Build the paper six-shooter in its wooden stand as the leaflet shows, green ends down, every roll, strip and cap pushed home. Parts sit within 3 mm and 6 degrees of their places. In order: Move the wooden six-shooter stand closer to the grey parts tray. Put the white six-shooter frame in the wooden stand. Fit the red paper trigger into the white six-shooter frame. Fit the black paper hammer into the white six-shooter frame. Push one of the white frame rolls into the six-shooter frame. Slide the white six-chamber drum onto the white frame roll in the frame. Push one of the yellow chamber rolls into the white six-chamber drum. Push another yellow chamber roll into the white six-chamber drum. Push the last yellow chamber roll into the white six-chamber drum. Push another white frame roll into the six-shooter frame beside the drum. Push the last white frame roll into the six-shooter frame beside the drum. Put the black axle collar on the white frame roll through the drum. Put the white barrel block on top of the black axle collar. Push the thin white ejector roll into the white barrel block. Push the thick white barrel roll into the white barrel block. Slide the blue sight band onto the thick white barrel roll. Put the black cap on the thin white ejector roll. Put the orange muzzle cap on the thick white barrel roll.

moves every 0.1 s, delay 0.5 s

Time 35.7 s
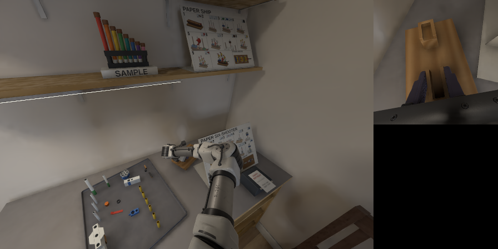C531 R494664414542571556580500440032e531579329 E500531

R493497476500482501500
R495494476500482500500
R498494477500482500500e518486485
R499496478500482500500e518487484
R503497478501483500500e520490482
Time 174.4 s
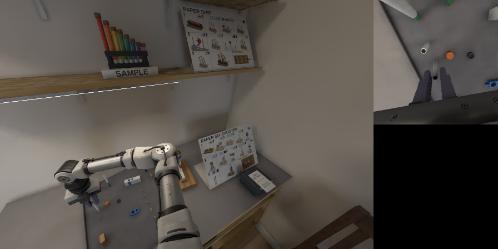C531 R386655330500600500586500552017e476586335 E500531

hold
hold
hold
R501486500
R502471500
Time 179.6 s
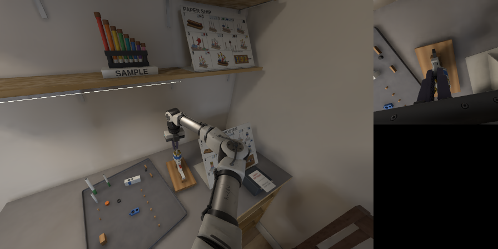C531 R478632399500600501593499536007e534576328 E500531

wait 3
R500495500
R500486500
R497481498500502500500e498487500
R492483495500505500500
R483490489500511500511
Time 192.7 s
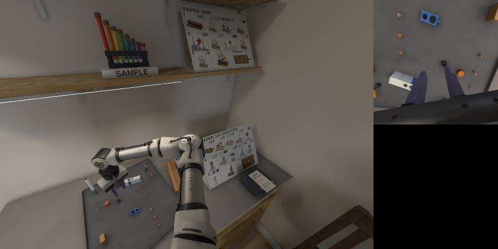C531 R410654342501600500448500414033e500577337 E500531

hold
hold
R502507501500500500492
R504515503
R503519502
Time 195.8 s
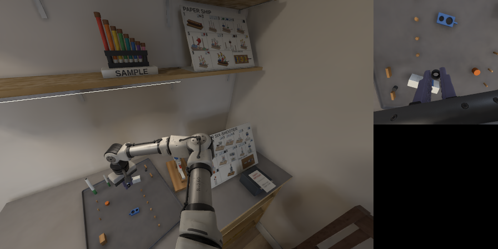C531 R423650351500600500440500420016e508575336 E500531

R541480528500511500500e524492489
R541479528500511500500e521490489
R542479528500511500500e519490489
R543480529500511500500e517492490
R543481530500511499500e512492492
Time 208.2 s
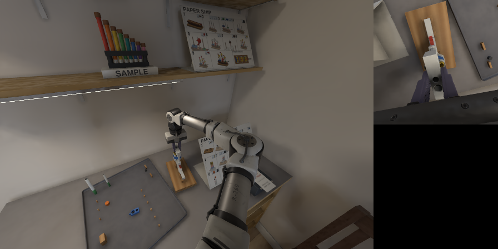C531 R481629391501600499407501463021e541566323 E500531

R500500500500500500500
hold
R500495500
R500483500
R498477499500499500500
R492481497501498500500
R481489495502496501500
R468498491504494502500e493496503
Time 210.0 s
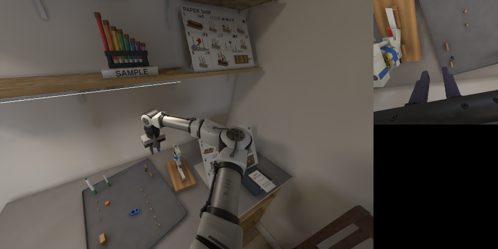C531 R450623380493599511418501443026e533563327 E500531

R452505483505489506500e477507507
R451505482504489505500e473507507
R450505482504489506500e470509507
R451506482504490506500e473509505
R456510483503491505500e474510504
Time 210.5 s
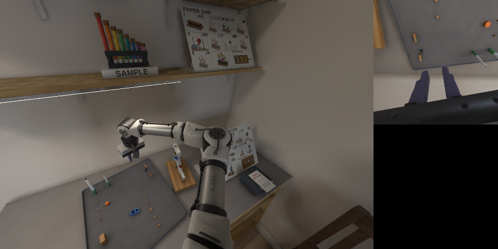C531 R422626371481597518430500428026e520565332 E500531

R464515487503493504500
R475519493502495504500
R487521497
R495517499500499501500
R498508500
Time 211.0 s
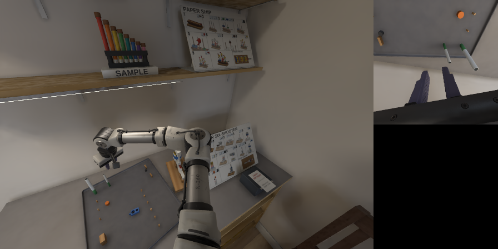C531 R395629362468592521446500416026e505569336 E500531

R500502500
hold
hold
R498507503500500500492
R496515505
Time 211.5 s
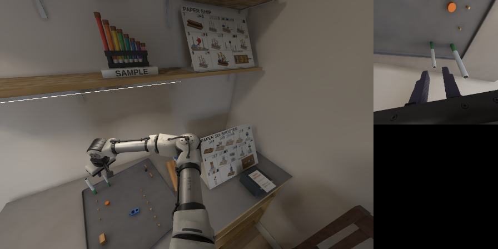C531 R386638359463591520452500412026e497576337 E500531

R494519505e493507500
R493519505
R493517504
R494514503
R496509502
hold
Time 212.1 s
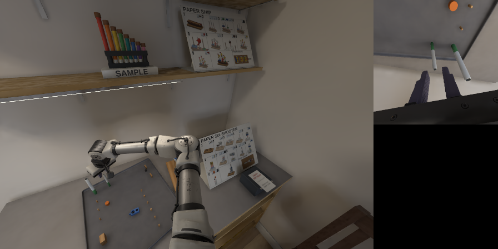C531 R385641360463591520452500412026e496579337 E500531

hold
R501499500501500500494
hold
R500500500500500500500
hold
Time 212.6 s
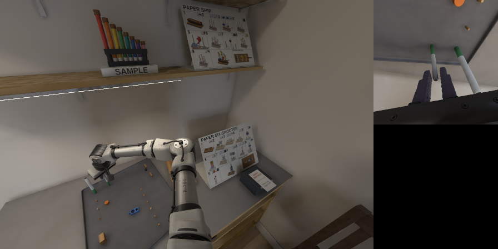C531 R382648362463591520452500412018e492582337 E500531

R500500500500500500497
hold
R500500500500500500497
hold
hold
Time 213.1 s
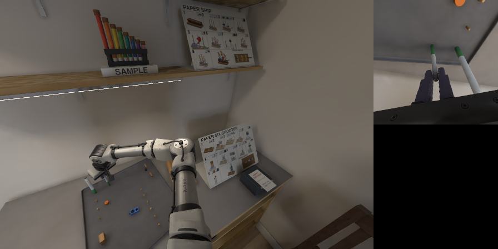C531 R382648362463590521452500412012e492581337 E500531

hold
R499483500
R499466500500500500497
R505456501500501500504e506477499
R515457504500503500500e515473498
R530465509500506500500
R542474513500508500500
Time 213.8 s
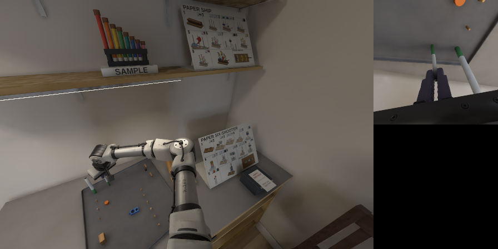C531 R382648362463590521452500412007e492582337 E500531

R549480515499510500500e542487494
R551482516499510500500e541487492
R552482516500510499500e542487489
R553482516500510499500e541489487
R552482516500510500500e540490485
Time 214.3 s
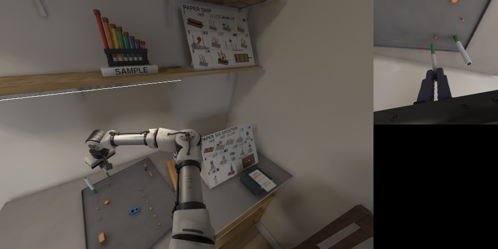C531 R389628364464590523448500415007e499571337 E500531

R552482516500511500500e537491484
R552482517500511500500e533490483
R552482518500510500500e532492482
R551481517500510500500e530492481
R551482515499510499500e527492481
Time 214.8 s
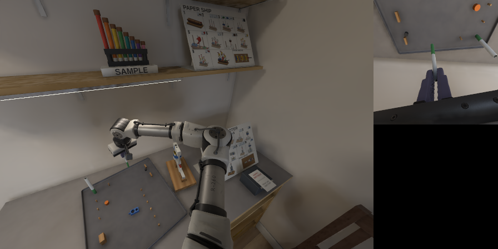C531 R416617372468590529433500426007e522564331 E500531

R550482514500510499500e526492480
R551483514500510500500e524493480
R551482515500510500500e522494480
R549482516500510500500e518494482
R541486514500509500500e513495486
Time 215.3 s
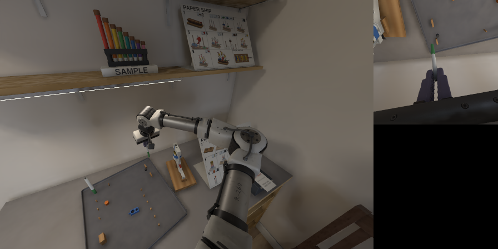C531 R445607381474590535420500441007e541560321 E500531

R532491511500507500500
R519502506
R508510503
R501509501500501499500
hold
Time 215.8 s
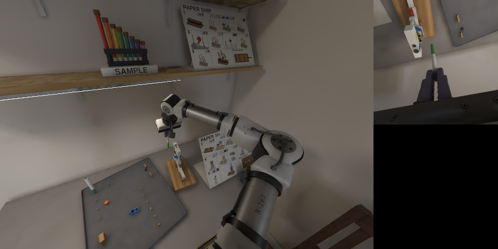C531 R472597389481590538410500457007e554556311 E500531

hold
hold
R500501500
R499502500501500501500
R499504501502500501500
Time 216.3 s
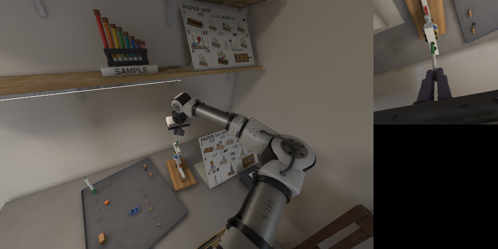C531 R482598392484590539407500463007e557557308 E500531

R499505501
R500506501
R500506500
R500506500
R500506500
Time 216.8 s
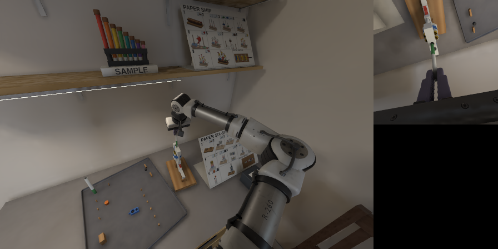C531 R481599392484590540407500463007e557557308 E500531

R500506500
R500506500
R500506500e501500499
R500506500e501499499
R501505500
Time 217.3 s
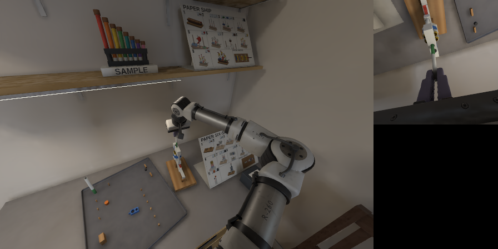C531 R481602392484590541407500463007e558559308 E500531

hold
R500501501500500500500
hold
hold
hold
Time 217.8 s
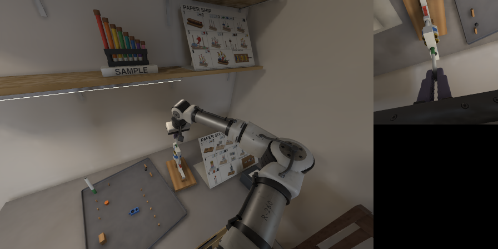C531 R481605392484590541407500463007e558560308 E500531

hold
hold
R501500500
R501499500500500500514
R500499500500500500507
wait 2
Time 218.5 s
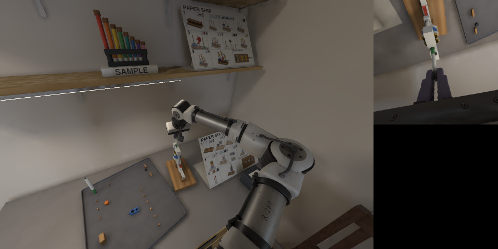C531 R481605392484589542407500463007e558560308 E500531

R500498500
R500488500
R500478499
R494479497500499500500
R485487494500497500515
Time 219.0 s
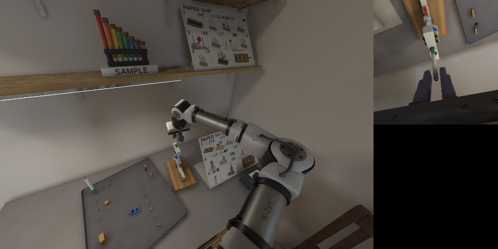C531 R481604392484589541407500463021e558560308 E500531

R473498489500495500500e491493506
R463507484499493500500
R456512481499491500500
R452514479500490500500e482503516
R451513479500491500500e479501517
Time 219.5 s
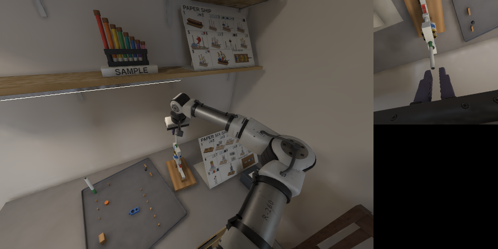C531 R479597391483589541407500462014e557557308 E500531

R450511478500491500500e476500518
R450512477500491500500e475501518
R451512476500490500500e473501517
R452512477499490500500e471503517
R452513477499491500500e470505517
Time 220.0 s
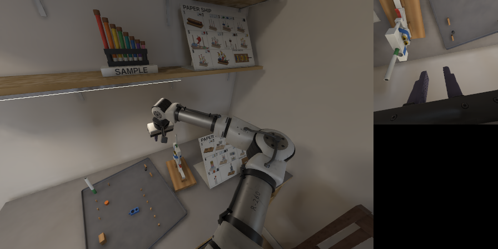C531 R457601382477590538414500449029e550556314 E500531

R451514478500491500500e466505517
R451514478500490500500e464505516
R451513478500490500500e463505514
R451512478500491500500
R451512479500491500500
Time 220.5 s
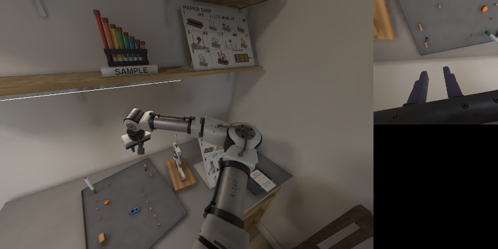C531 R431608370472590533424500434029e536557324 E500531

R451511479500491500500e459508509
R452512478500491500500e458506506
R453514477500491500500e459508504
R461519481500492500500e465512503
R471524486500494500500e474514502
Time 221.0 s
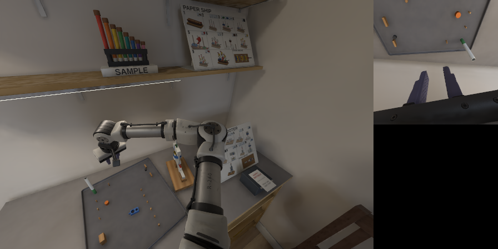C531 R404615358467590527437500422029e515560332 E500531

R484524492e486514502
R494521497500499501500e494510501
R499511499e501506501
R500504500e500502500
Re500499500
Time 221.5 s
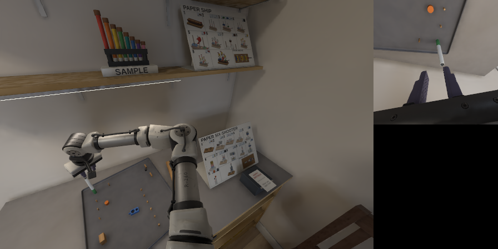C531 R380624347464591521450501413029e493565336 E500531

hold
hold
R499508502500500500492
R497515504
R494519505
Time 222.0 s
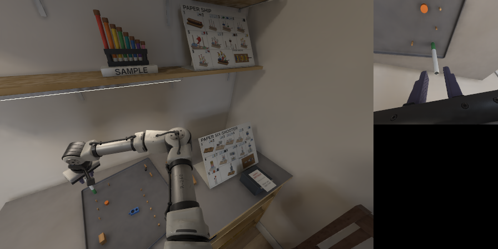C531 R377631346463590521452500412029e489569336 E500531

R493519505
R492519505
R491519504
R492521504e489508499
R492521504
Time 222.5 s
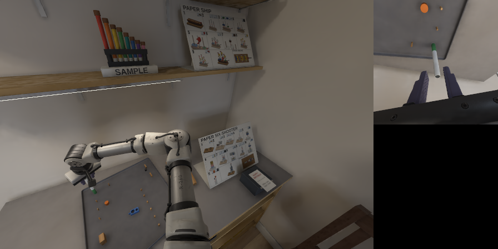C531 R376635347463590521452500412029e488572336 E500531

R491520505
R491519505
R492517504
R494514503
R496509501
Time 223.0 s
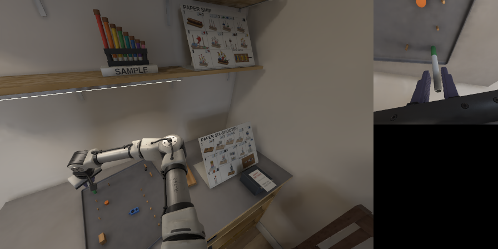C531 R371645349463590521452500412021e483577336 E500531

hold
hold
R501499500500500500494
hold
R500500500
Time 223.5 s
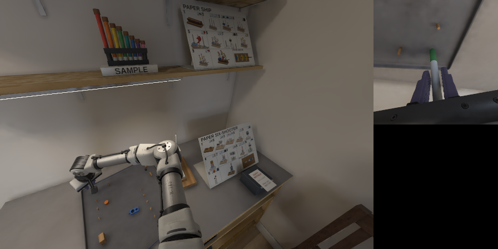C531 R367654351463590521452500412021e478583336 E500531

R500500500500500500504
R500500500500500500506
hold
R500500500500500500507
hold
hold
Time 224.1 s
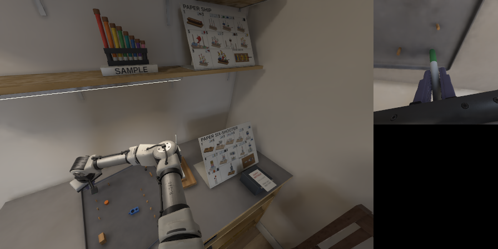C531 R367655351463590521452500412015e478584336 E500531

R499493500
R499484500e501490501
R500476500e501484500
R502472500500500500504e502482500
R507466503500501500500
R513461508500502500500
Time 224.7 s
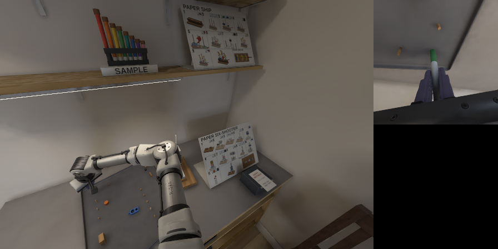C531 R367654351463590521452500412012e478584336 E500531

R526466513500505500500
R537475516500507500500e535482502
R544482519500508500500e540483501
R547485519499508500500e542486499
R547487518499508500504
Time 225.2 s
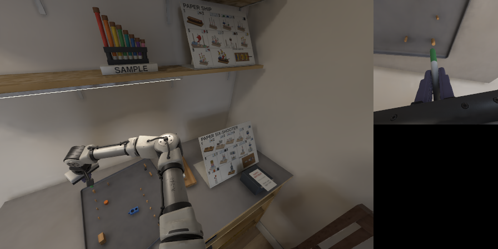C531 R369638352463590521451500413012e480575336 E500531

R547486519500509499500
R548486519500509499500
R548485519500508500500e538491491
R548486519500508500500e537490489
R547486519500509500500e536490487
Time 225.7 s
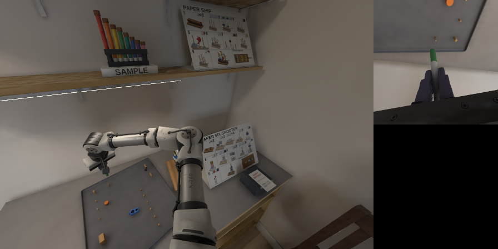C531 R391628361465590526440500420012e498568336 E500531

R547485519500509500500e534491486
R547485520500508500500e531493486
R548485520500508500500e530494485
R549486520500509499500e530493483
R549486520501509499500e527494483
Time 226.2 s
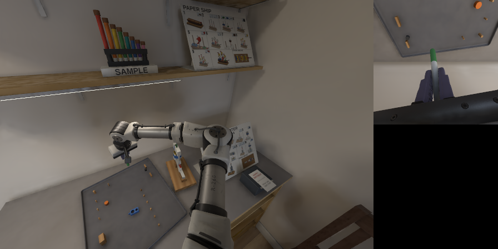C531 R417620372470590531428500431011e520563332 E500531

R548487520501509500500e526496483
R547487520500509500500e523497484
R547486520500508500500e520495484
R546487519500508500500e518496485
R544488519500508500500e515497487
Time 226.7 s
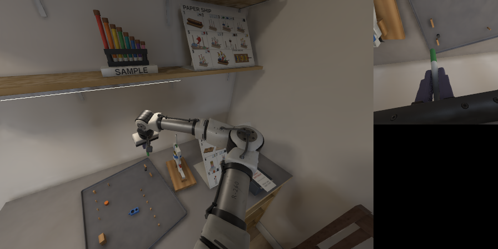C531 R443612382476590536417500444011e538559323 E500531

R536490516500507500500
R527494512500505500500
R515503507500503499500
R507510503
R502509501501501500500
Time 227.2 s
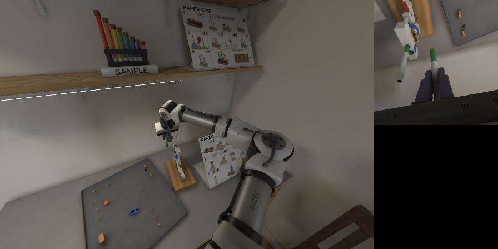C531 R469605392481590540410500457011e550558314 E500531

hold
R500500500500500500500
hold
hold
R499502501
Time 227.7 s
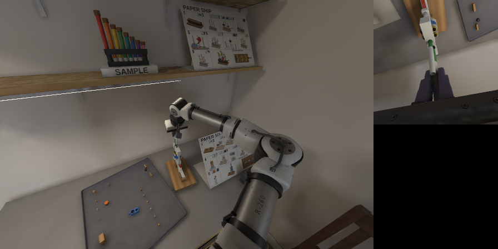C531 R479605397485590541407501463011e554558311 E500531

R499503502
R499505502
R500506501
R500505500
R500504500
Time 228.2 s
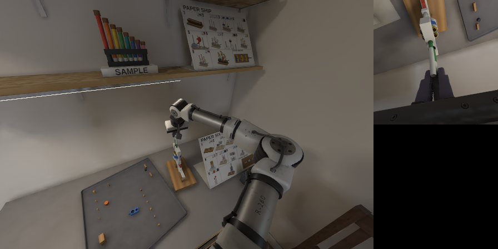C531 R479605397484590541407501464011e554559311 E500531

R499504500
R499505500
R500505500e501500499
R501505499e501500499
R501505499e501500499
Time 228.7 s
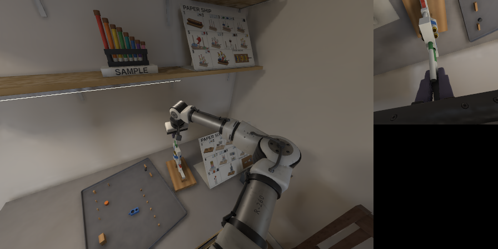C531 R479608398484590541407501464011e554560312 E500531

R500506500
R500506500
R501505500
R501505500
R500501500
